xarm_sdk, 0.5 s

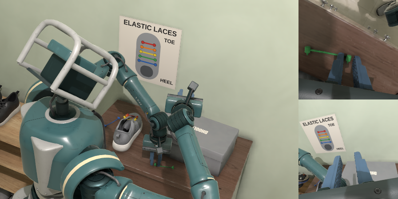R 435 -40 422, 60 79 -16, 80 -60 0, 24. L 425 93 15, 0 0 -100, -80 60 0, 18. Base. Camera -227 -954 1113, 42 73 -54, 89 -46 7
right.set_servo_cartesian([435.5, -39.7, 422.4, -178.4, -81.1, 51.2])
right.set_gripper_position(188)
left.set_servo_cartesian([424.8, 92.8, 15.3, -180.0, 0.0, -127.2])
left.set_gripper_position(139)
base.move(0.0, 0.0, 0.0)

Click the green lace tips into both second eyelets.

left.set_servo_cartesian([424.7, 92.9, 15.4, -180.0, 0.0, -127.2])
left.set_gripper_position(82)
